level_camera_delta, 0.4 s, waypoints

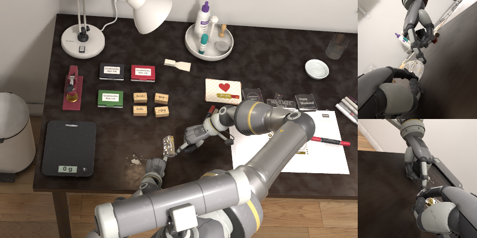R 235 1591 958, -14 99 -4, -95 -15 -28, 0, tips 28 66 79, 24 92 102, 5 34 54, -8 31 50, -19 31 46. L 128 1613 882, 1 91 42, -24 41 -88, 0, tips 27 -66 80, 25 -93 102, 5 -33 54, -8 -32 50, -18 -32 46. Camera 2360, 10 82 56, 99 -12 0

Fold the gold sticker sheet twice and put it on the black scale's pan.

R495498500500500500500t499500501i500500500m500500500r500500500l500500500 L500501500499500500500t500500500i499504502m499500500r500500500l500501501
